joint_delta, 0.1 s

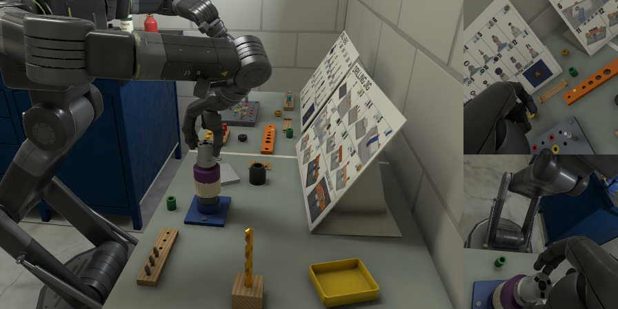R joints 93 45 -101 77 127 -97 -116, 433 -252 969, 0 1 -100, -84 54 1, 45, tips 15 17 125, 24 76 125, 6 77 126, -10 40 66, -21 39 60. L joints 76 71 -81 126 51 -69 62, 432 273 971, 0 0 -100, -100 0 0, 33, tips 15 -14 108, 16 -80 109, 6 -44 74, -10 -41 66, -22 -40 60. Torso joints 325. Base. Camera 595 -978 1334, -13 88 -46, 99 14 -1

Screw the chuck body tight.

R518432473490426394283501t500500500i500500500m500500500r500500500l500500499 L502501501501502499499501t500500500i500500500m500500500r500500499l500500500 T499 B500500500
